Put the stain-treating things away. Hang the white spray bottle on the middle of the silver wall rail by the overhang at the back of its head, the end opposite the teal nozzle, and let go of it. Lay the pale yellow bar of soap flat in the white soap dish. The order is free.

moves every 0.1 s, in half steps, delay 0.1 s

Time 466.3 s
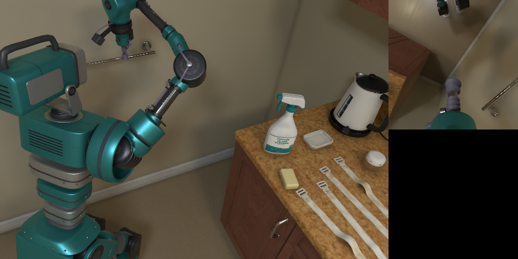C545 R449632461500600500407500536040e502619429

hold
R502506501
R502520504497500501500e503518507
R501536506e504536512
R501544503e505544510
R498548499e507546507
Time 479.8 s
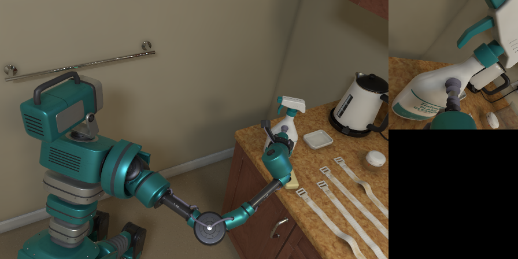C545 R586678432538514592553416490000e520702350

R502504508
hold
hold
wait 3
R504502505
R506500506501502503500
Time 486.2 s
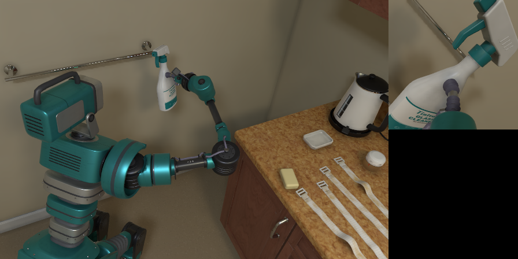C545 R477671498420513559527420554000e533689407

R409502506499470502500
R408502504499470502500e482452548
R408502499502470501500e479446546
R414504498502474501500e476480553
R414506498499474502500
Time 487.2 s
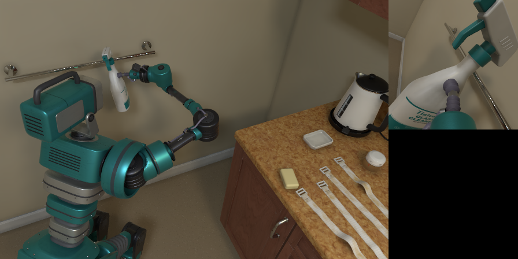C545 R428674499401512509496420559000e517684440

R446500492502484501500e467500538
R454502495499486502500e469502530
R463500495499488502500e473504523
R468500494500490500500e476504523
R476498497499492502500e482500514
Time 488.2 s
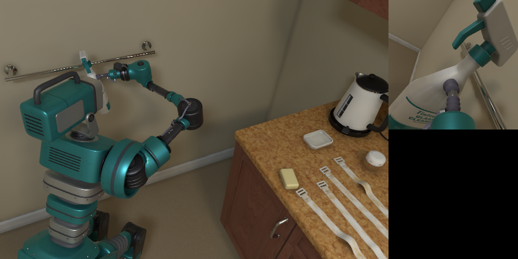C545 R409676496401511487483420558000e504683453

R498498499
hold
hold
R500496500
R499498502499498502500
R496504510
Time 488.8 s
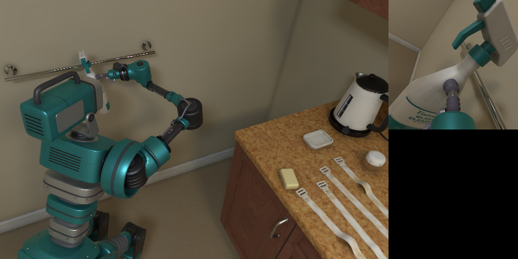C545 R408676496401511487483420558000e504683453

R491512518
R487520528501500503500
R484526533
R483526534
R484524533499500502500
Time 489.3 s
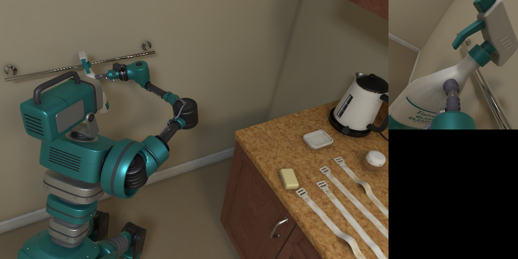C545 R406681502402510486483420557000e499687457

R489520526
R491514518501498503500
R496504510
hold
hold
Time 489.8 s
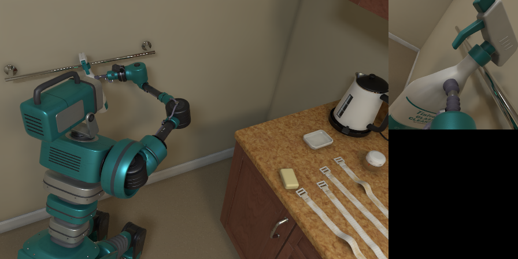C545 R403686509402509484483420557000e492690460

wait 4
R501498498
hold
hold
hold
R500502504
R498506511
R497508512
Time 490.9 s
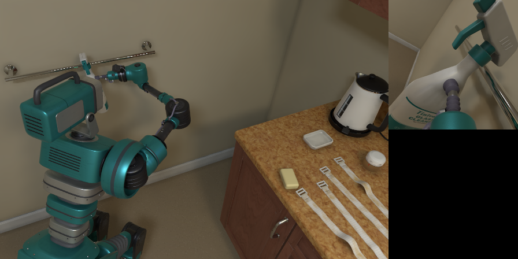C545 R403687509402509485483420557000e492691460

R496508510
R497510508
R497510508e493500503
R499508506
R500508504
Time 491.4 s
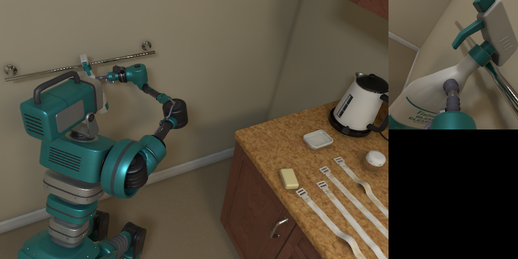C545 R402690512402509484484419557000e490692462

R499508506504502505500
R497510508509502508500
R497510508512500510500
R496510507516500512500
R496508507514500511500
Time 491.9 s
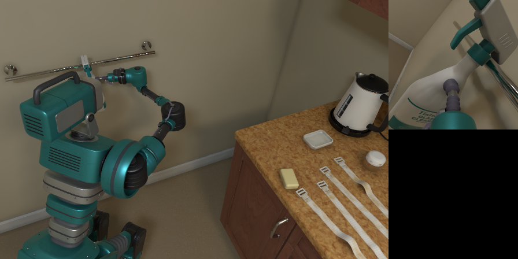C545 R401692514401503485490414550000e488696462

R499506506512498507500
R500506504507500504500
hold
hold
R501506503500500500530
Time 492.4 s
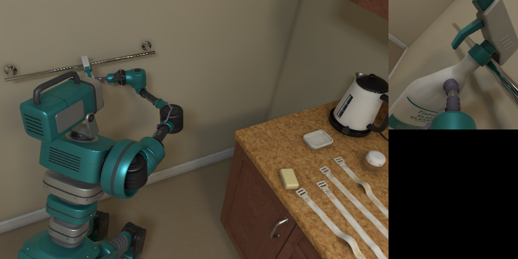C545 R400692515401499485495410543000e486700463

hold
hold
hold
hold
hold
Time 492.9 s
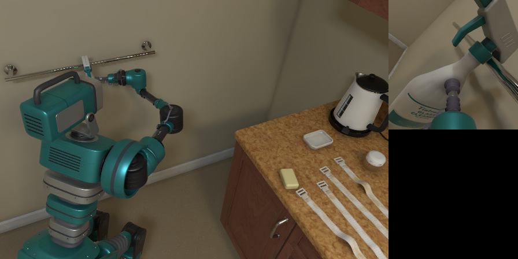C545 R400693515401499485495410543040e486700463

R503500499
R512500500e503510499
R523500500e508516495
R537500486e529514488
R546500465e554508475
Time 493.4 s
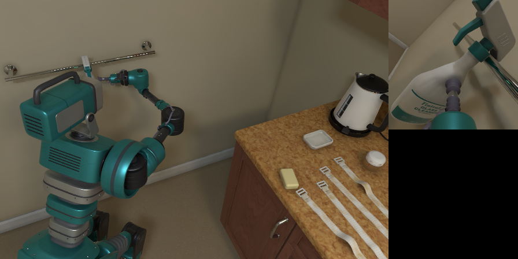C545 R404693515401499486495410543040e487702462

R545500443
R543500428498500499500
R551500426498506499500
R565500430496514500500
R579500438493520500500e584508411
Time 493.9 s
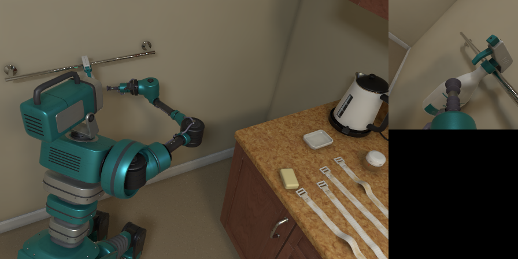C545 R418693498401499490496411544040e506705450

R590500448492526502500e583498398
R595500454489530503500
R599500456489532503500
R600500457490534501500
R599500458488534500500e539482371
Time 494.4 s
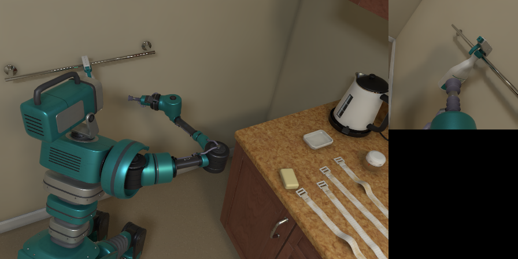C545 R444693483402498519511415552040e527706421

R599500458488532500500e526470372
R599500458490532501500
R599500456488532500500
R599502456487530499500
R597500455486530496500
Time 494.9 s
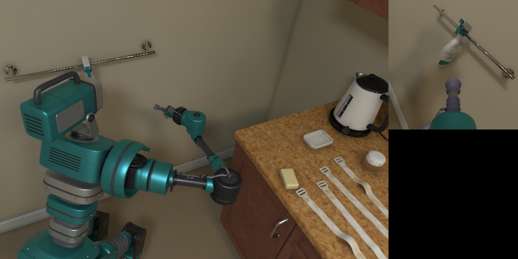C545 R472693471413503549528421555040e533699384

R598500453483528494500
R597502450479526492500e466462410
R597502450480526490500
R596502449479524489500
R594502448474522489500
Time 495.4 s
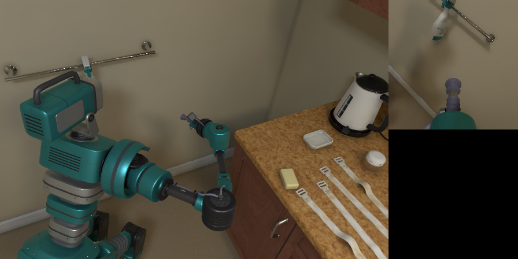C545 R499693458430519569538429559040e525687357

R593502450472522487500
R591502449471520486500
R588502447470518484500
R585502447470516484500
R582502448469514485500
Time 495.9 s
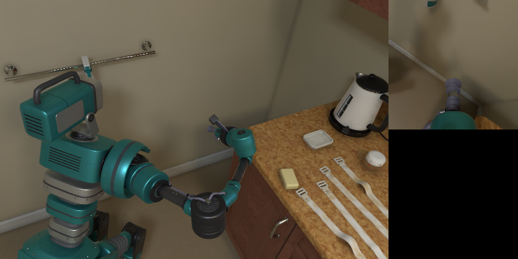C545 R525694443448547572542441569040e516677347

R581502449467512484500
R576502451467512484500
R574504450467512484500
R574504450467510484500
R573502451467508484500
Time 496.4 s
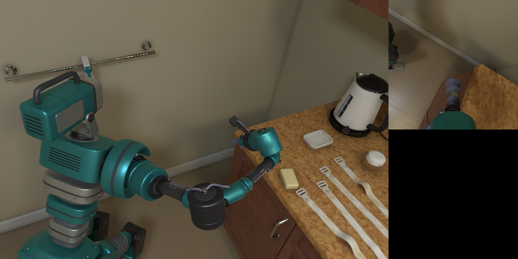C545 R547695428465574558543457580040e515669349

R570502452466508483500
R570504452466508483500
R570504452467508484500
R570504452467510484500
R570504452466510483500
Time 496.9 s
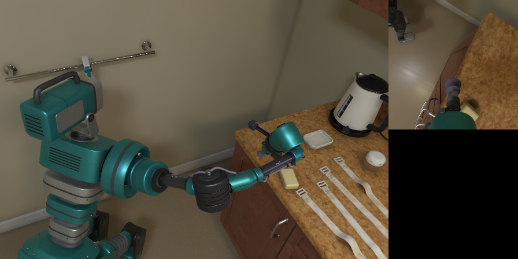C545 R567695414481592534545478586040e518662357

R572504453466508483500
R572506453467508484500
R571510455468508483500
R563524467475506487500
R552540481484502492500
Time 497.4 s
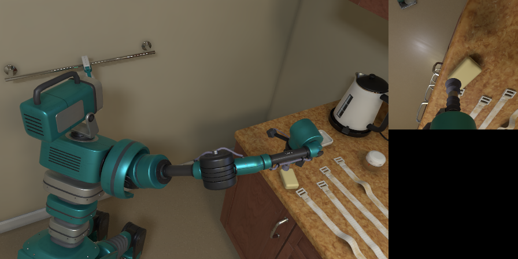C545 R586697401497600505551497586040e522659371

R539542491493500496500
R523532498
R511516502
R503506502
hold
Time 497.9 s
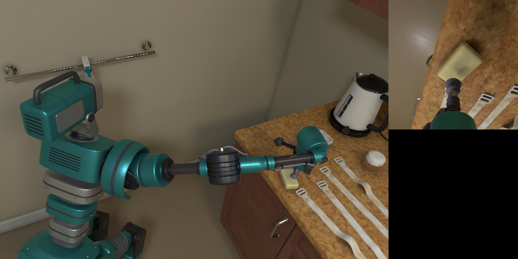C545 R594705400499600500552500586040e527665378

hold
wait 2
R499512497500500500460
R497526493
R498526496
R500518500
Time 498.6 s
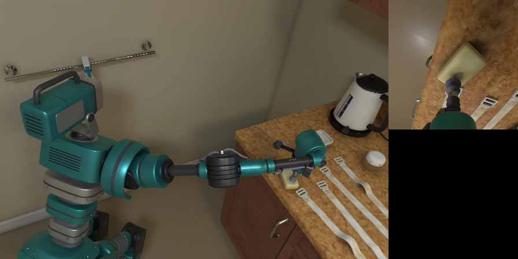C545 R593708399500600500551500586000e527666376

R500514500
R500510500
R500506500
R500506500
hold
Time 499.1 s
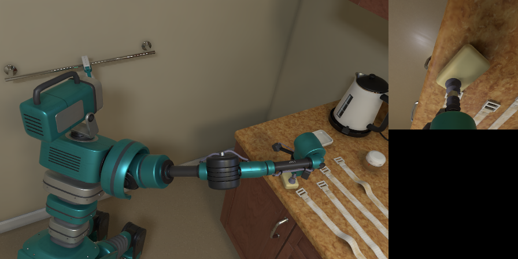C545 R593710399500600500552500586000e527666375

hold
R500502500
R500496500
R500484500
R500472500
R500468500
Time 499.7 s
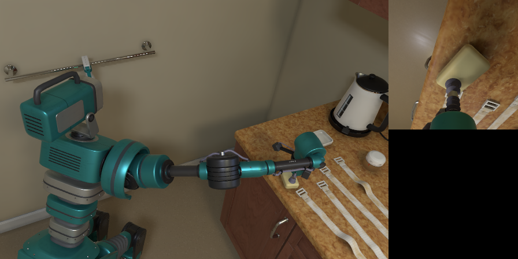C545 R593709399500600500552500586000e527666375

R500470500
R500478500
R500486500
R500486500
R500486500
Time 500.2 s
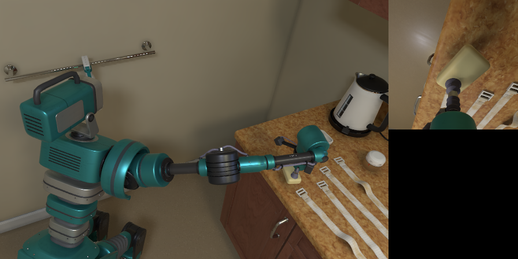C545 R593703399500600500552500586000e527664377

hold
hold
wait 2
R500498504501504498500
R504498509504508498500
R507498516508510495500
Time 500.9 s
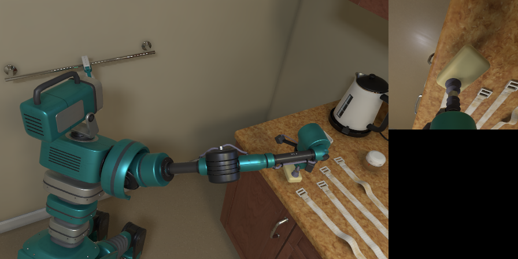C545 R593701399500600501553500585000e527663378

R509500520510514495500
R508498524511516493500
R512498529513520491500
R514496535515524491500
R516496538518526490500
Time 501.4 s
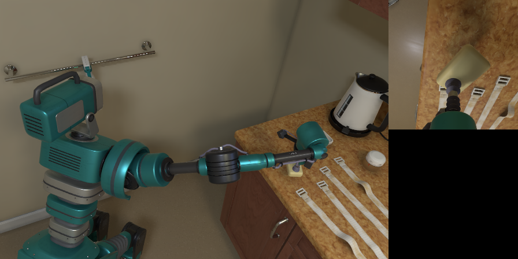C545 R596700405507599509564489576000e527664378

R516496538519526488500
R518498539519526488500
R519498541519528488500
R521498542519528488500
R522498540519526488500
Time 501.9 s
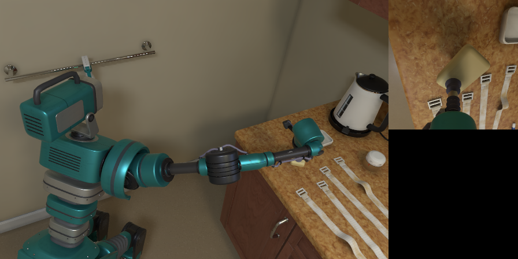C545 R601700416521595522579470553000e527664378

R525500539519526488500
R527502540519528488500
R527502543518528490500
R530502542518526490500
R533502542519526488500
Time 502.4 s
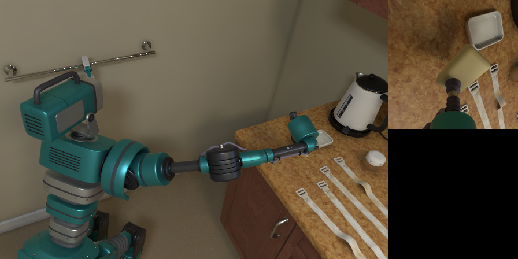C545 R608700428537588531586455525000e528665382

R534502543519528488500
R536504544519528488500
R536504544517526487500
R534504543517526487500
R530504538516524489500
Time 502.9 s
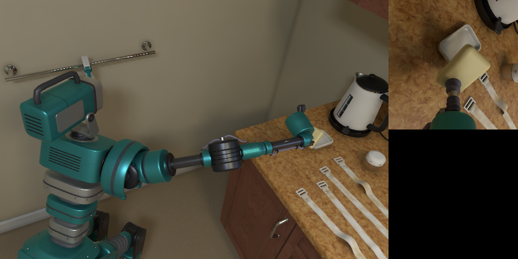C545 R617702440554577533583445493000e530668392

R526502533514520490500
R523500527511516493500
R518502523509514494500
R513502517506510494500
R509500513505506496500
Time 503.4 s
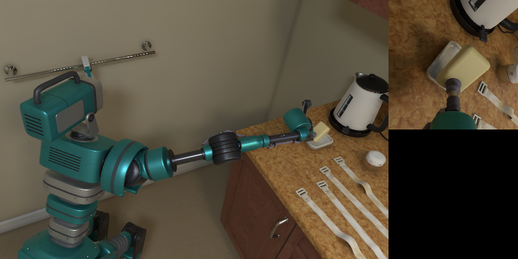C545 R624703449566569531575441471000e531673402

hold
hold
hold
R501506498501500503500
R502512497501498503500
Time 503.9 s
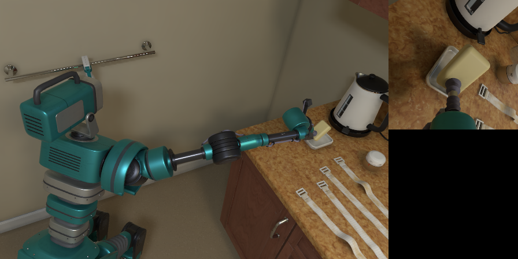C545 R625703450568567531574441468000e531675404

R502516497
R501518498
R500518500
R497516501499500502500
R494508499497500508500
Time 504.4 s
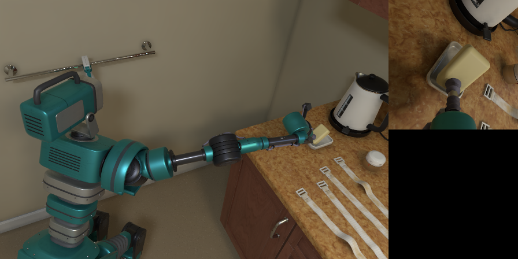C545 R626708450566568531575442468000e532677404

R490502496495500511500
R489502495495500511500
R489502495496500510500
R493502496
hold
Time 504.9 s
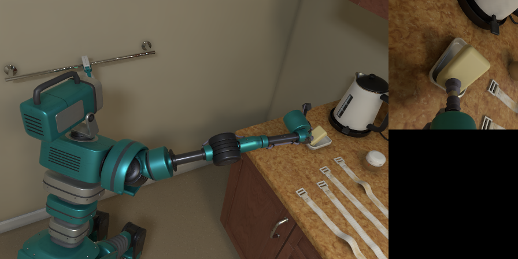C545 R623708449560574529579447470000e532677405

hold
R495502497499500506500
R489502495495500511500
R481502493494500513500
R476502490494500517500
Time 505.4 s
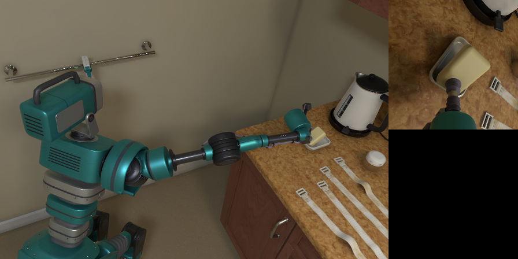C545 R621708448556578527582450472000e531677405

R471502486491500522500
R466502486490500524500
R462502486490500524500
R460502484490500524500
R465502485491500525500
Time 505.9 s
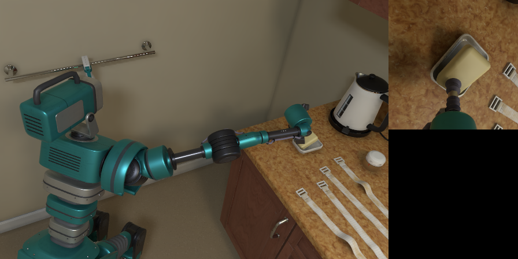C545 R612708444539590519591466475000e531674405

R466502486492500524500
R468504487493500519500
R471504489492500516500
R480506490493500515500
R487506494496500510500
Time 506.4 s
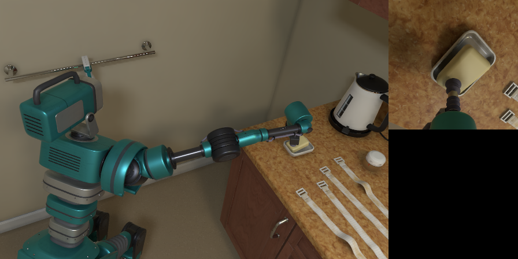C545 R604709440521597512596482477000e530672405

hold
R498504499
hold
hold
R502504501502500501530
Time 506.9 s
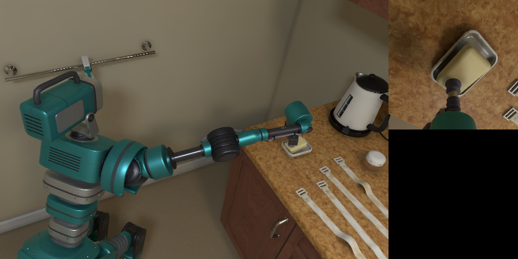C545 R602709440518598510596485478000e530672405

hold
hold
hold
R501500498
R499496497500502496500
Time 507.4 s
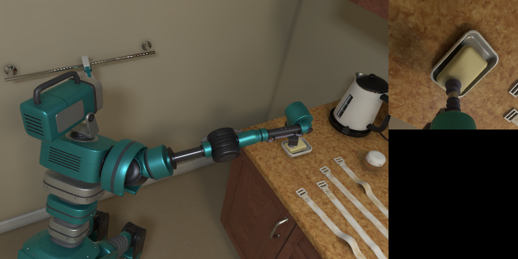C545 R602709440517598511596485477040e530672405

R497492498499502490500
R492488497501500487500
R489488495502500482500
R485494493506502475500
R479500492510502473500e474448436
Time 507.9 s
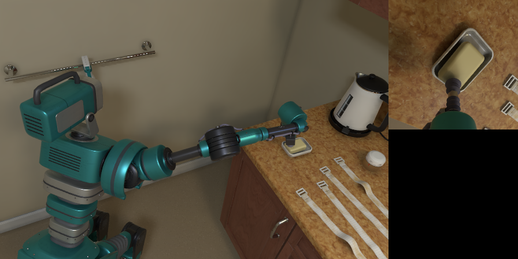C545 R600707439530595512593473476040e528662397

R475504491511500471500
R475504491512500470500
R480510494512500470500
R488516497511500471500
R496520500510500476500
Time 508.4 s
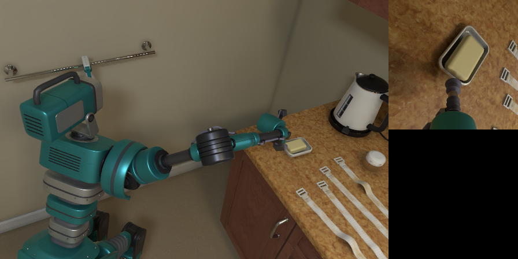C545 R594709437556580522582451472040e520650383

R502520501509498478500
R502518501506498483500
R502514501505500489500
hold
R500502500501500498500
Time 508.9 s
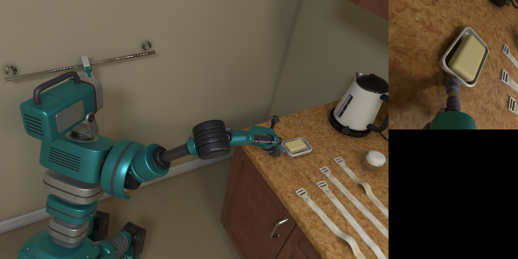C545 R594714437568568527573440468040e518646385

hold
hold
R508498503
R517496506
R522498509
